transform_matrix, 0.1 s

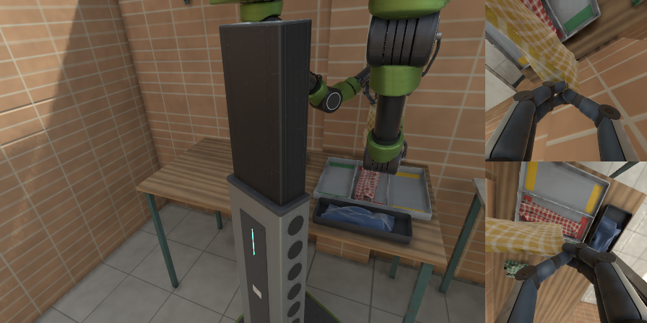R 505 -12 353, 0 0 -100, -62 -79 0, 0, tips 0 0 140, 12 3 143, -12 4 145. L 727 165 350, 19 -1 -98, 18 98 2, 0, tips 0 4 141, 12 -6 144, -12 -6 145. Base. Camera -554 -531 771, 50 73 -47, 80 -60 -8
right matrix: 0.786 -0.618 -0.002 0.505 -0.618 -0.786 0.002 -0.012 -0.003 0.000 -1.000 0.353; gripper: 0.000; thumb: 0.000 0.000 0.140; index: 0.012 0.003 0.143; middle: -0.012 0.004 0.145
left matrix: -0.966 0.177 0.188 0.727 0.178 0.984 -0.015 0.165 -0.188 0.019 -0.982 0.350; gripper: 0.000; thumb: 0.000 0.004 0.141; index: 0.012 -0.006 0.144; middle: -0.012 -0.006 0.145
base: 0.000 0.000 0.000

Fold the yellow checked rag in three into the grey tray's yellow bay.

right matrix: 0.786 -0.618 0.000 0.503 -0.618 -0.786 -0.001 -0.012 0.000 0.001 -1.000 0.354; thumb: 0.000 0.013 0.132; index: 0.012 -0.009 0.137; middle: -0.012 -0.011 0.137
left matrix: -0.965 0.178 0.191 0.726 0.178 0.984 -0.017 0.165 -0.191 0.017 -0.981 0.351; thumb: 0.000 -0.010 0.133; index: 0.012 0.007 0.138; middle: -0.012 0.007 0.138
base: 0.005 -0.041 -0.091
